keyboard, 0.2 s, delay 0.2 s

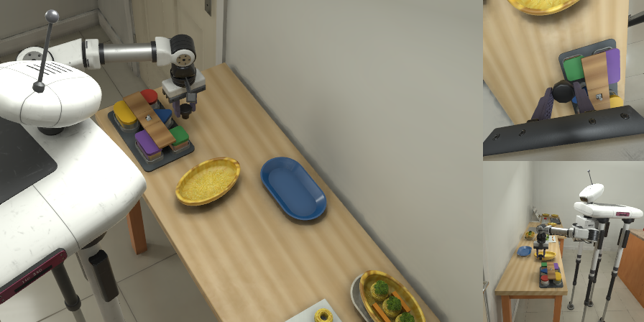R -103 1285 1173, 0 100 0, -86 0 -51, 38. Base. Camera 1418, 4 79 61, 100 -5 0

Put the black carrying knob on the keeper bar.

> a22 r1 w4 q8 x9
